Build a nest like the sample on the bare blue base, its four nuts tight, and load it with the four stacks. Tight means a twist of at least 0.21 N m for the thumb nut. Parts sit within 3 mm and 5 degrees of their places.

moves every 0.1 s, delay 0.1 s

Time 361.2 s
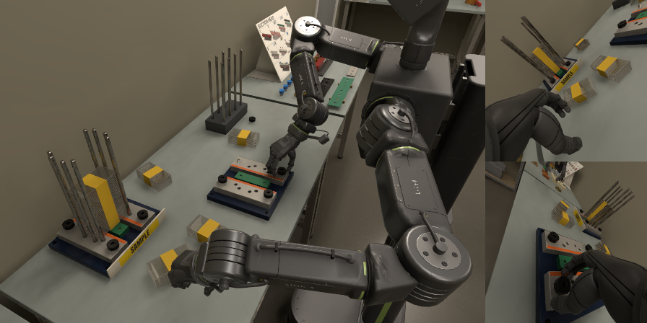C537 R534658448500600502413501451038t513514605i520565605m506564606r492533556l482533550e555580525 L481647343501600499581499441043t513489604i520433605m505433605r492466555l482468550e572604325

R502500501499440499500e509480507
R500499501498448500500e503469489
R497497499497458501500e500485492
R496496498497467502500m500501500e500520510
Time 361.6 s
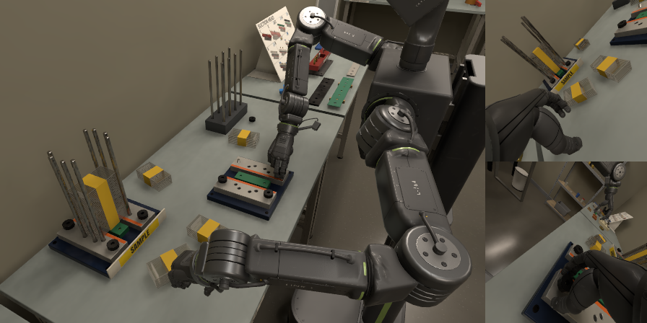C537 R535659449501600503463503407038t513514605i520565605m506564606r492533556l482533550e559574529 L481647343501600499581499441043t513489604i520433605m505433605r492466555l482468550e572604325

R499498499498470500500e500552523
R501499501499463500500e500566521
R502499502500454500500e496561505
R502500501500445500500e491549487 Le499500500
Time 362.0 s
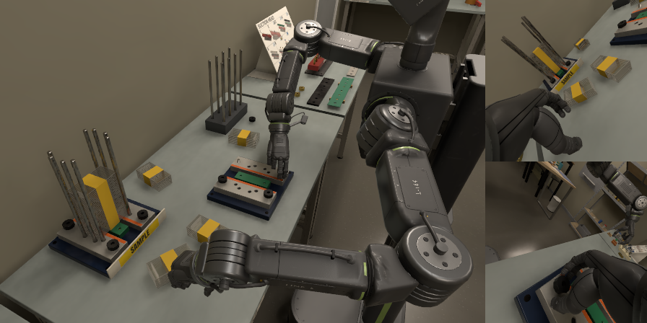C537 R534658448499600501502501400039t513514605i520565605m506565606r492533556l482533550e559585534 L481647343501600499581499441043t513489604i520433605m505433605r492466555l482468550e572604325

R502499499499441500500e486534472
R502498499499440499500e483517462
R502499500500441500500e482508455
R501498500500448500500e484500456
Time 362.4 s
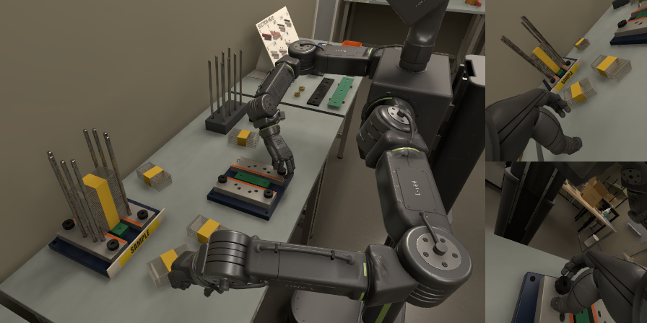C537 R534658448500600500565500424039t513514605i520565605m506565606r492533556l482533550e555599528 L481647343501600499581499441043t513489604i520433605m505433605r492466555l482468550e572604325

R501499500500458500500e486485459
R501500500501472501500e490480469
Re495483482
R501499501501495501500
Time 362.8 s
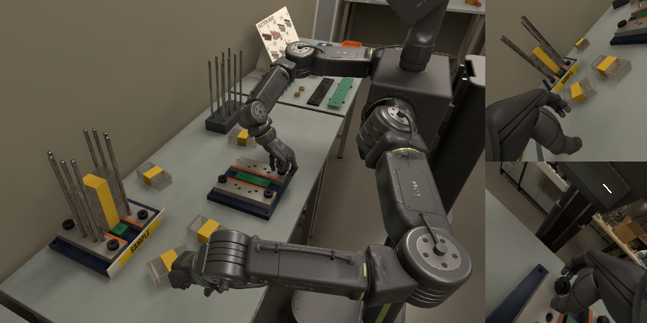C537 R534658448500600499592500462039t513514605i520565605m506565606r492533556l482533550e551596515 L481647343501600499581499441043t513489604i520433605m505433605r492466555l482468550e572604325

hold
hold
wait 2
Rt500504500i500496500m500495500
Rt500506500i500495500m500494500
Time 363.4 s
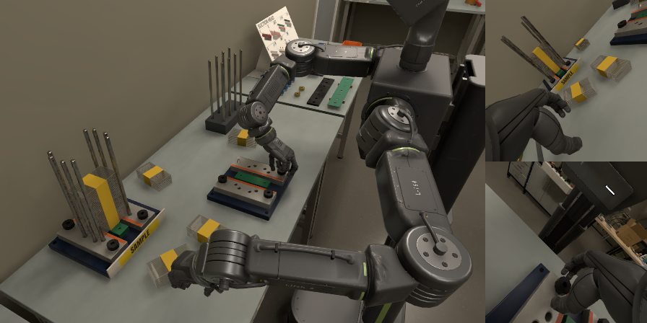C537 R534658448500600499593500464039t513514605i520565605m506565606r492533556l482533550e550594513 L481647343501600499581499441043t513489604i520433605m505433605r492466555l482468550e572604325

Ri500495500m500494500
Rt500505500i500495500m500494500
Rt500505500i500495500m500494500
Rt500505500i500495500m500499500
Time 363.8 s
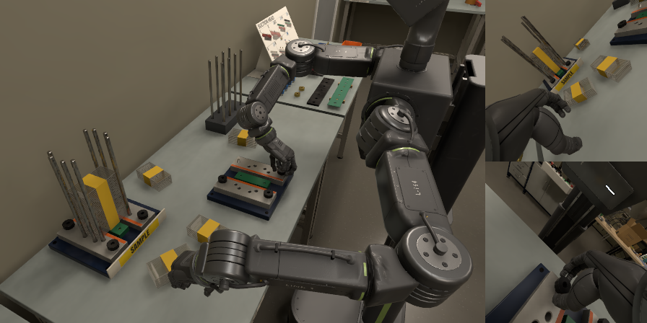C537 R534658448500600499593500464027t513519605i520559605m506559606r492533556l482533550e550594513 L481647343501600499581499441043t513489604i520433605m505433605r492466555l482468550e572604325

Rt500505500i500494500m500500499
Rt500505498i499497499m500495498
Rt501511496i499495498m499491497r500500498l500500498
Rt501513496i498494498m499490497
Rt501512497m500492497r500500497l501500498
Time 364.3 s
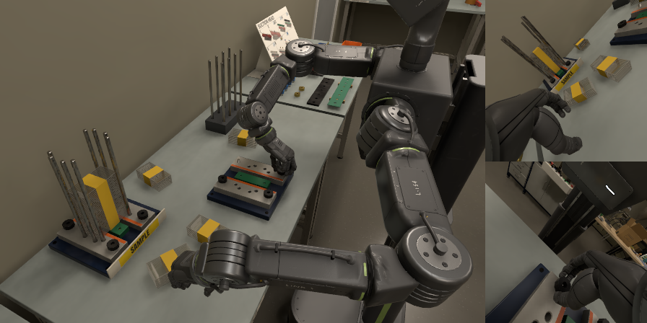C537 R534658448500600500593500464021t513523604i520556605m505557605r492533555l482533549e550594513 L481647343501600499581499441043t513489604i520433605m505433605r492466555l482468550e572604325

Rl501501498
Rr500500498
Rr500500498l500500498
hold
Rr500500498l500500498
R501500501500502500500
R501500501500509500500r500500498l500501498e502510508
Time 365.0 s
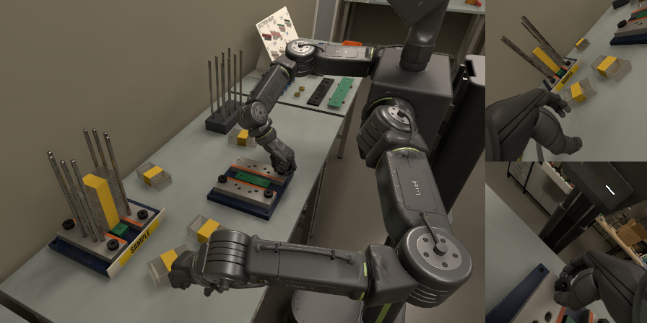C537 R534658448500600500593500464021t513523604i520556605m506557605r492533550l482534545e550594513 L481647343501600499581499441043t513489604i520433605m505433605r492466555l482468550e572604325

R501500501500519500500e505514518
R500500501500532500500 Le499499500
R500500501500541500500t501513496i499493498m499492497r500501499l500501499e512506534
R501500501500546501500t501515496i499492498m499491497e514502536
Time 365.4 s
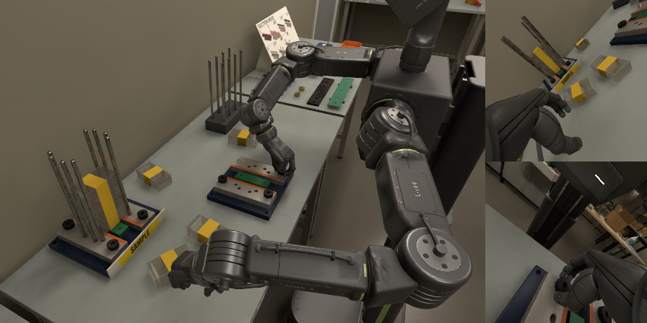C537 R534658448500600500581500442021t513523604i520556605m506557605r492533549l482534543e552597518 L481647343501600499581499441043t513489604i520433605m505433605r492466555l482468550e572604325

R501500501499548501500t501516495i499491497m499489497e515496536
R501500501499549500500r499501499e513486531
R500499500499549500500
R500499500499549500500
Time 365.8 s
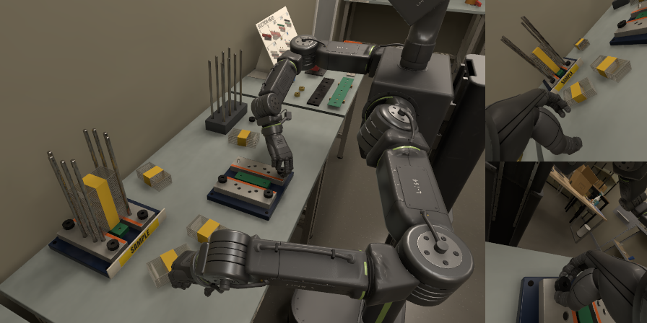C537 R534658448499600501537501407020t513523604i520556605m505556606r492535548l482535543e556595530 L481647343501600499581499441043t513489604i520433605m505433605r492466555l482468550e572603325

R500499501499548501500
R501499501499545500500e504452494
R502499501500542500500e503474498
R502500501500542499500e503510509
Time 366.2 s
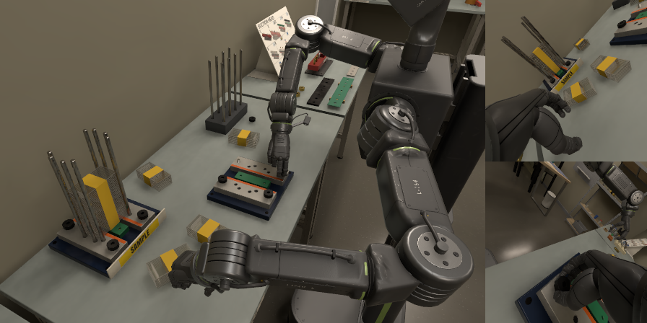C537 R534658448499600501482501402020t514523604i521556605m505556606r491535547l482535543e559581533 L481647343501600499581499441043t513489604i520433605m505433605r492466555l482468550e572603325

R501499501499545500500
R500499501499548501500
R500499501499549502500
R500499501500550502500e491531487
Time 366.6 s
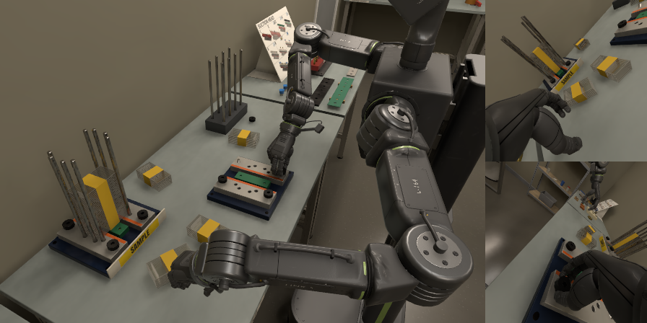C537 R534658448501600501435502424020t513523604i521556605m504556606r491535547l482535543e560587536 L481647343501600499581499441043t513489604i520433605m505433605r492466555l482468550e572603325

R500499500500549501500e486516475 Le499503500
R500499500500549501500e482496463
R500499500500548501500e480478454 Le500498500
R500499501501548501500t500518495m501492497r500501499e481459443
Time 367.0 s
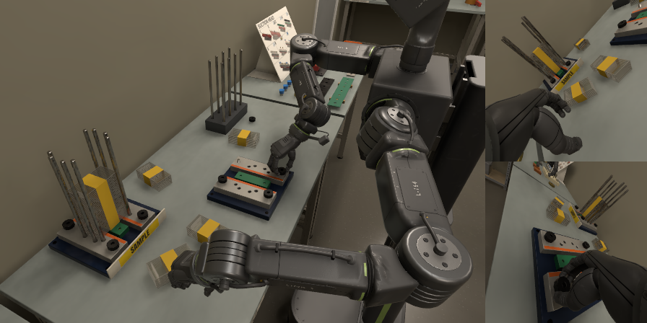C537 R534658448501600500404501473020t513522604i520555605m504555606r491535547l482535543e556594530 L481647343500600499581499441043t513489604i520433605m505433605r492466555l482468550e572604325

R500499501501548500500e486445434
R501499501501542500500e493447437
R501499501501534501500e499460448
R501499502501522501500e501477467
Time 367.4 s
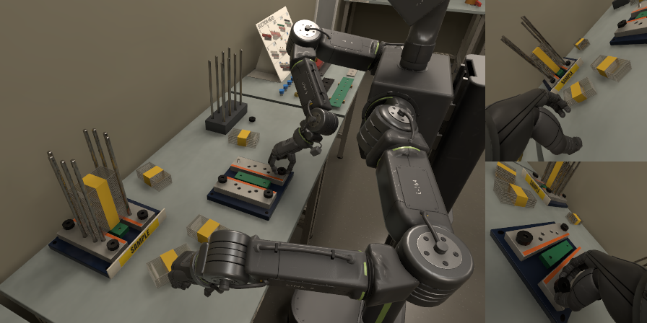C537 R534658448501600500403501526020t511522604i520555605m506555606r491536547l482535543e551579510 L481647343501600499581499441043t513489604i520433605m505433605r492466555l482468550e572603325

Re501489482
Rt504519494
hold
hold
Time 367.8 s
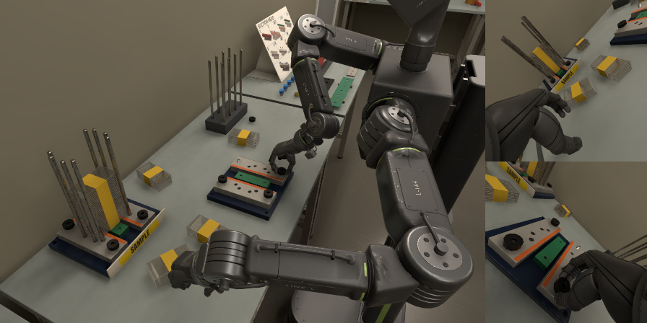C537 R534658448500600500408500539020t512522605i520555605m506555606r491536547l482535543e551573502 L481647343501600499581499441043t513489604i520433605m505433605r492466555l482468550e572603325

Rt501512497i499496499m499495498
Rt499502500i500499500m500499500
Rt499499500i500501500m500501500
Rt499499500i500502500m501502500
Rt500499500i500502500m500503500
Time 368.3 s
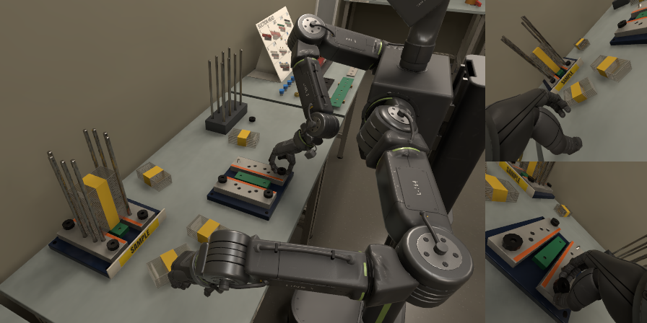C537 R534658448500600500408500539023t512519605i521556605m506556606r491536547l482535543e551573502 L481647343501600499581499441043t513489604i520433605m505433605r492466555l482468550e572603325

Rt500498500i500503500m500503500
Rt500494499i500507500m500508499r500500501l500499502
Rt500494499r500499503l500499503
Rt500496500m500505500r500498506l500498505
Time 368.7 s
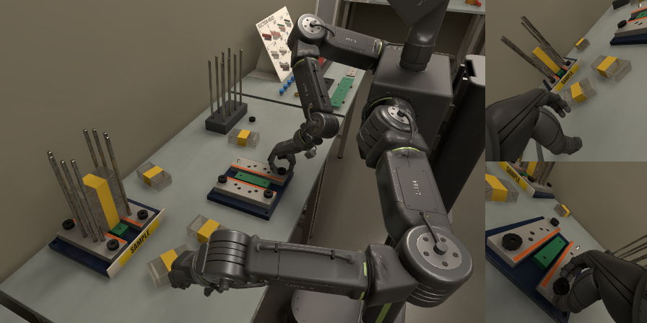C537 R534658448500600500408500539033t512516604i521561605m506561605r491536547l482535544e551573502 L481647343501600499581499441043t513489604i520433605m505433605r492466555l482468550e572603325

Rt501499500i499502500l500499503
Rr500500503l500500503
Rr500501503l500500501
R501500500500497500500r500500502l500500501
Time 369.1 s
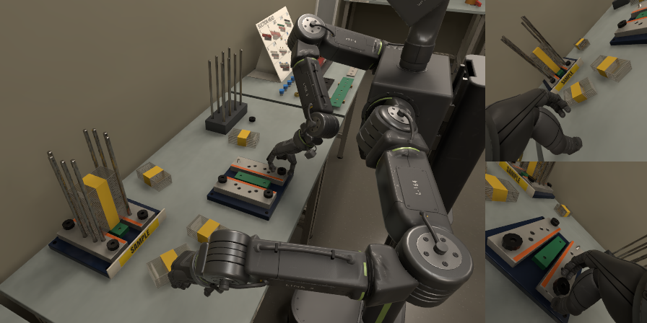C537 R534658448500600501408500539038t513513604i520564605m506565606r491534553l482534548e551573502 L481647343501600499581499441043t513489604i520433605m505433605r492466555l482468550e572603325

R501500500500488500500l500500501e499507513
R501499501500475499500r500500501e500517531
R502499501500460499500r500500501l501499502e503532552
R501500502499449500500e509529559
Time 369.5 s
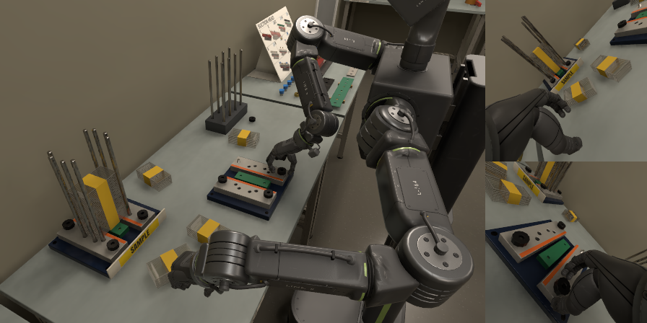C537 R534658448501600501402501522038t513514604i520564605m506565606r491534555l481533549e551575506 L481647343501600499581499441043t513489604i520433605m505433605r492466555l482468550e572603325

R501500502499443501500
R501500501499441501500
R502499501500441500500
R501499500500441500500e515488527
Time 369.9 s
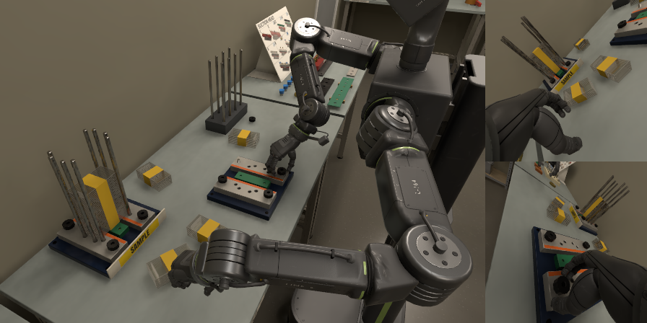C537 R534659448501600502410501457038t513514604i520564605m506565606r491534556l482532550e555581524 L481647343501600499581499441043t513489604i520433605m505433605r492466555l482468550e572603325

R502499501499440499500e511486516
R502499501498444499500e505472495
R499497500497454500500e501476490
R496496498497464502500e499507503
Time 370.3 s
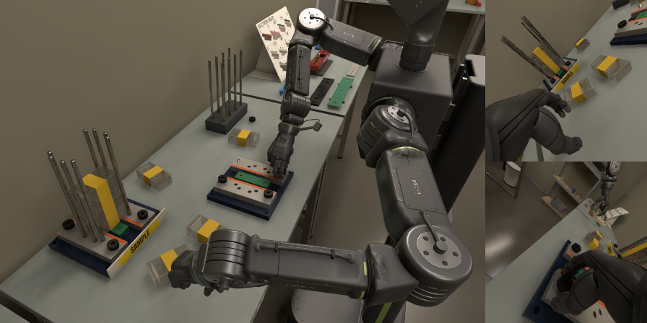C537 R535659449501600503459503409038t513514604i520564605m506565606r491534556l482532550e559575530 L481647343501600499581499441043t513489604i520433605m505433605r492466555l482468550e572603325

R497497498498469501500e500544519
R501499500499465500500e500565522
R502500502499455500500e498565510
R502500502499447500500e493553493
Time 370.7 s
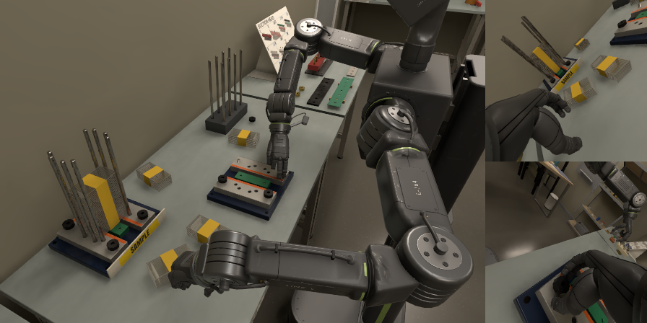C537 R534658448499600501498501400038t513514604i520564605m506565606r491534556l482532550e559583534 L481647343501600499581499441043t513489604i520433605m505433605r492466555l482468550e572603325

R502500500499442500500e488539477
R502500499499441500500e483522464
R502499499500440500500e482510456
R502499500500445500500e483503455
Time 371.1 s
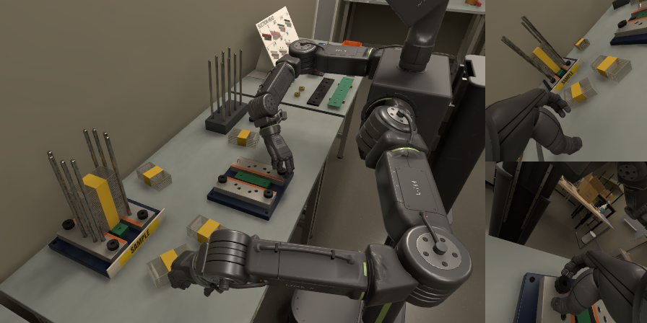C537 R534659448499600500561500421038t513514604i520564605m506565606r491534556l482532550e556599529 L481647343501600499581499441043t513489604i520433605m505433605r492466555l482468550e572604325

R501499500500454500500e486489458
R501500501501468500500e489481466 Le499502500
R501499501501482501500e493482478
R501500501
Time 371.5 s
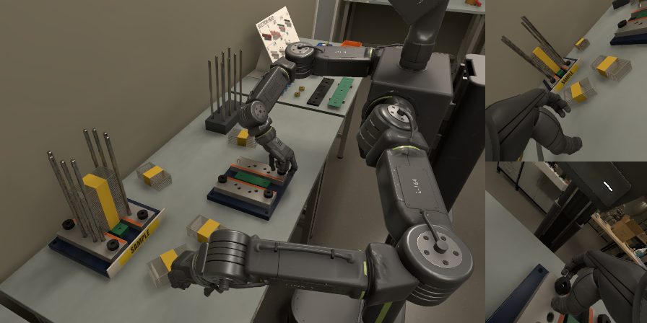C537 R534658448500600499592499461038t513514604i520564605m506565606r491534556l482532550e551597515 L481647343501600499581499441043t513489604i520433605m505433605r492466555l482468550e572603325

hold
hold
hold
hold
Rt500502500i500499500m499497499
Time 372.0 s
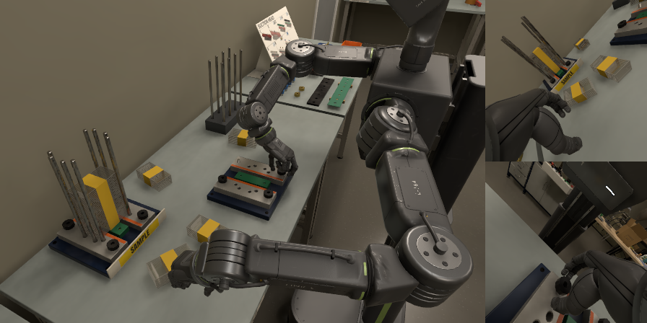C537 R534658448500600499593500464038t513514604i520564605m506565606r491534556l482532550e550594513 L481647343501600499581499441043t513489604i520433605m505433605r492466555l482468550e572603325

Rt500505500i500496500m499494499
hold
Rt500504500i500496500m500496500
Rt500504500i500496500m500496500
Rt500504500m500496500
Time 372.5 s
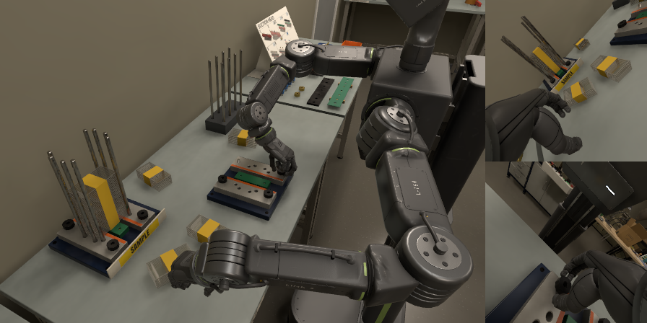C537 R534658448500600499593500464029t513518604i520560605m505559605r491534556l482532550e550594513 L481647343501600499581499441043t513489604i520433605m505433605r492466555l482468550e572603325

Rt500504500i500496500m500501500
Rt500504500i500496500
Rt500499500i500501500m500499500
Rt500505498i500498499m500495499r500500499l500500499
Rt501512497i499494499m500492498r500500497l500500498
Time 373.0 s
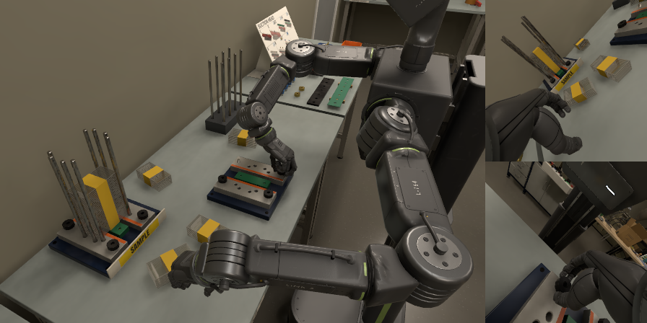C537 R534658448500600499593500464024t513521604i520558605m505559605r491534556l482532550e550594513 L481647343501600499581499441043t513489604i520433605m505433605r492466555l482468550e572603325

Rt501515496i499493498m500492497l501500498
Rt501510498i499495499m500494498l501500498
Rt501511498i499495499m500493498r500500498l501500498
R501499501500501500500r500500498
R501499500500507500500t501511497r500500498l500500498e502507506
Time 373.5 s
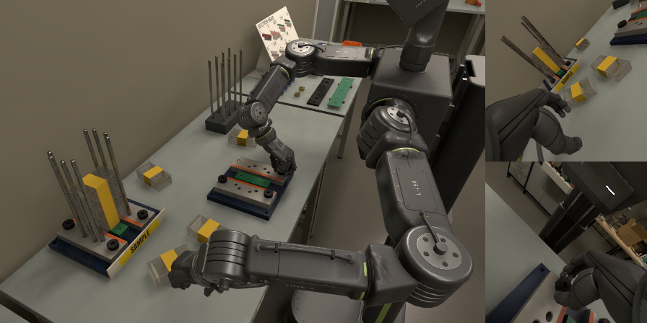C537 R534658448500600499593500464021t513523604i520557605m505557605r492534552l483533547e550594513 L481647343501600499581499441043t513489604i520433605m505433605r492466555l482468550e572603325

R501500500500516500500e504514514
R501500500500528500500r500500498l500500498e508513525
R501500501500539500500
R501500500500545500500i499494499r500500498l500501498
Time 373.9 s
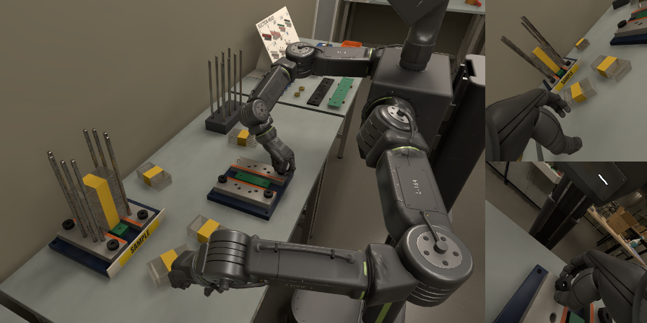C537 R534658448500600500583500445021t513524604i520557605m505557605r492534550l482533545e551597518 L481647343501600499581499441043t513489604i520433605m505433605r492466555l482468550e572603325

R501500500500548500500t501513496i499493498m500492497r500501498
R501499500499548500500t501515496i499492498m500491497
R501499501499548501500t501516495i499491497l500501499
R501499501499548501500r500501499e511468519
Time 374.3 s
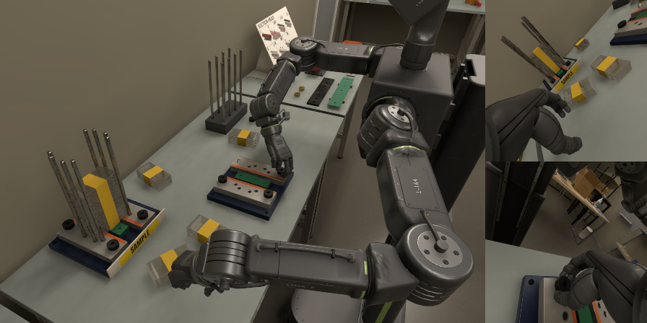C537 R534658448500600501541501409020t513523604i520557605m505557605r492534548l482534544e556596529 L481647343501600499581499441043t513489604i520433605m505433605r492466555l482468550e572603325

R500499501499548501500
R500499501500547500500e504450496
R501499501500544500500e503468497
R502499500499543500500e503504507
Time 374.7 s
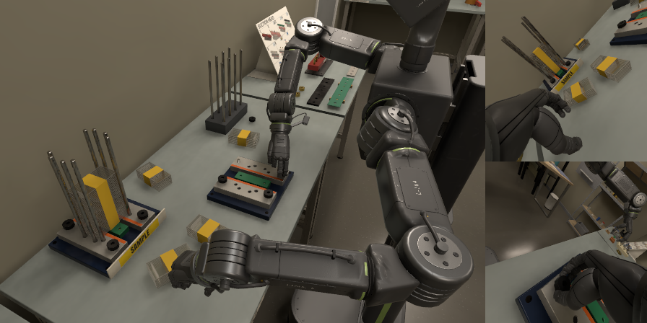C537 R534658448499600502485502401020t514524604i521557605m505557605r492535547l482534543e559583533 L481647343501600499581499441043t513489604i520433605m505433605r492466555l482468550e572604325

R501500500499545500500e503531513
R500499501499548501500
R499499501499549501500
R499499500500550502500
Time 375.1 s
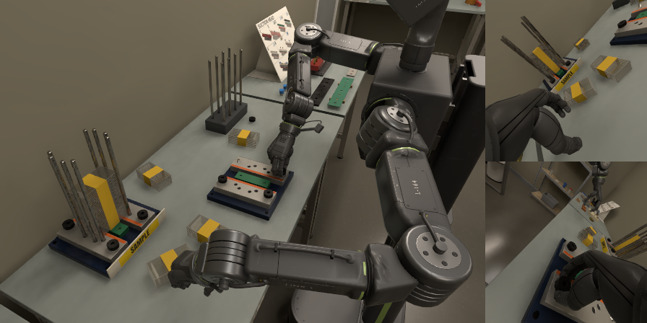C537 R534659448501600501437502422020t513524604i521557605m505557605r492535547l482534543e560588536 L481647343501600499581499441043t513489604i520433605m505433605r492466555l482468550e572603325

R499499500500549501500e487518477
R500499500500549501500e482499466
R500499500500549501500e480479455
R500499500501549501500e480460444
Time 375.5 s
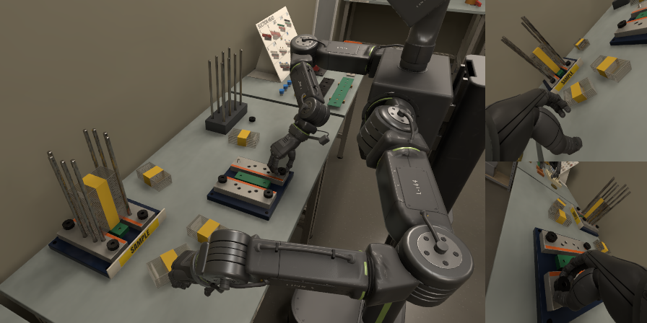C537 R534658448501600500405501470020t514523604i520556605m505556605r492535547l482534543e556595531 L481647343501600499581499441043t513489604i520433605m505433605r492466555l482468550e572603325

R500499501501548501500e485445434
R500499501501543500500t501517495i499494499m500494498r500501499l500501500e491445435
R500499502501536500500e497457445 Le500500500
R500499502501525500500e500474463
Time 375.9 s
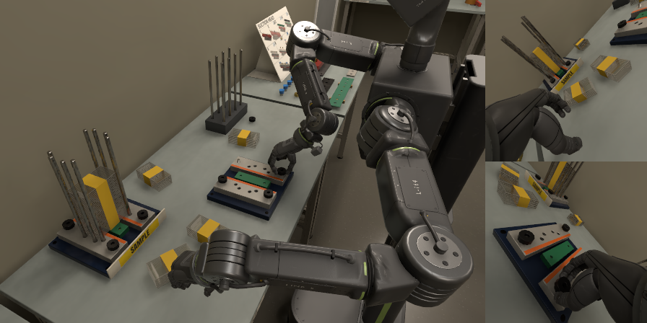C537 R534658448501600499403501524020t512522604i520555605m505556605r492536547l482535543e551580511 L481647343501600499581499441043t513489604i520433605m505433605r492466555l482468550e572603325

Re501487479
hold
hold
Rt503518494
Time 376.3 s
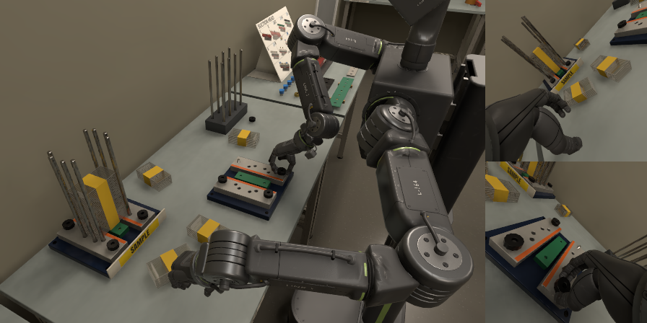C537 R534658448500600500408501539020t512522604i520555605m505556605r492536547l482535543e551574502 L481647343501600499581499441043t513489604i520433605m505433605r492466555l482468550e572603325

hold
Rt501508498i499497499m500497499
Rt499500500i500501500m500501500
Rt500499500
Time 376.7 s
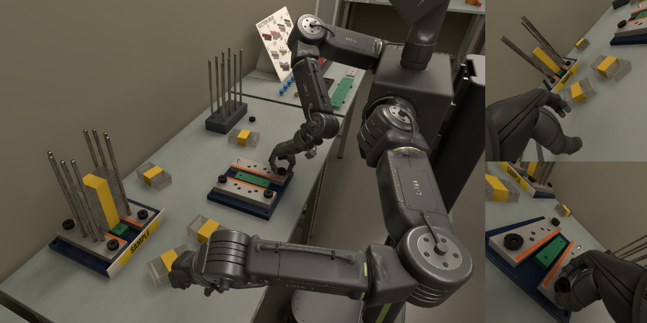C537 R534658448500600500408501539021t512521604i520555605m505556605r492536547l482535543e551573502 L481647343501600499581499441043t513489604i520433605m505433605r492466555l482468550e572603325

Rt500499500i500502500m500502500
Rt500499500i500503500m500503500
Rt500498500i500504500m500504500
Rt500494500i500507500m500507500r500499501l500499501
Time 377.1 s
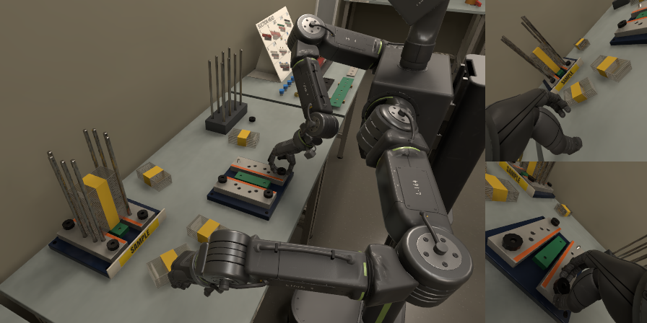C537 R534658448501600500408501539027t512519605i520558605m505558605r492536547l482535543e551573502 L481647343501600499581499441043t513489604i520433605m505433605r492466555l482468550e572603325

Rt501494500r500498505l500498504
Rt501497500r500499504l500499503
Rr500499506l500500504
Rl501499503
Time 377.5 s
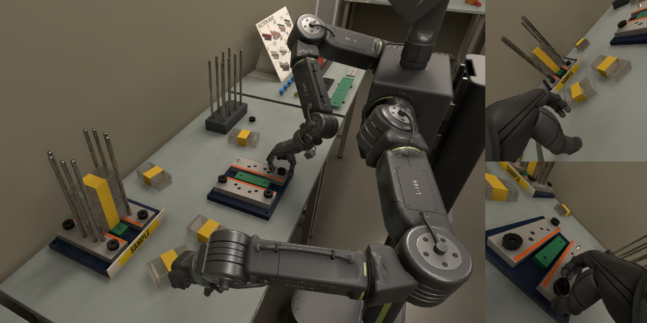C537 R534658448501600500408501539038t512514605i520564605m505565605r492535551l481534546e551573502 L481647343501600499581499441043t513489604i520433605m505433605r492466555l482468550e572603325

Rr500499504l501499503
R501500501500494500500l501499502e500504505
R502500501500484500500e500509517
R502500501500470500500l500500501e501521536
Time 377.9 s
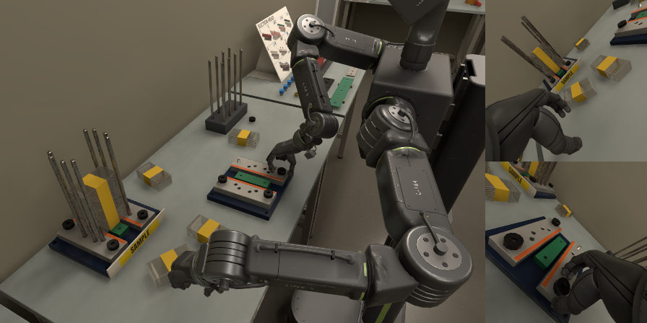C537 R534658448501600500407501536038t513514605i520564605m505565605r492533555l482533549e551573503 L481647343501600499581499441043t513489604i520433605m505433605r492466555l482468550e572603325

R502499501500457500500e504532554
R501499501500447500500e510525558
R501499501499443501500e515508551
R501500501499441501500e517490540
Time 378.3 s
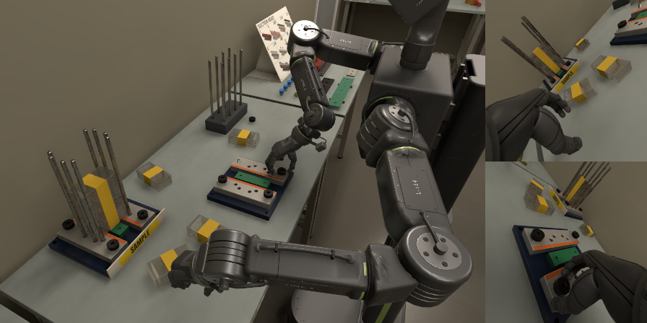C537 R534658448501600501401501486038t513514605i520564605m505565605r492533555l482533550e552581518 L481647343501600499581499441043t513489604i520433605m505433605r492466555l482468550e572603325

R502499501499441500500e517488533
R502499501500440500500e514490526
R502499501499440499500e510481510
R501498501498447500500e504468490
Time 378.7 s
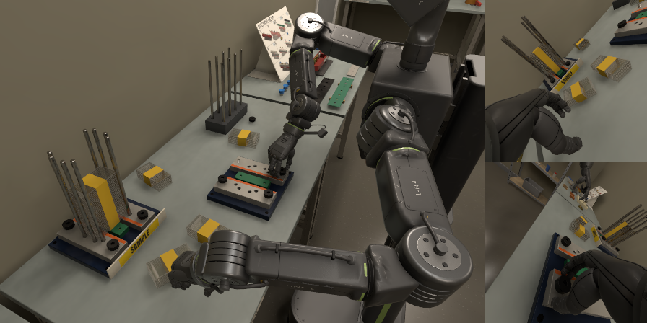C537 R534659448501600503434503425038t513514605i520564605m505565605r492533555l482533550e558579530 L481647343501600499581499441043t513489604i520433605m505433605r492466555l482468550e572604325

R498497500497458501500e501480489
R497496499497467501500e500514507
R499498499498470501500e500547522
R501498501499465500500e500565523
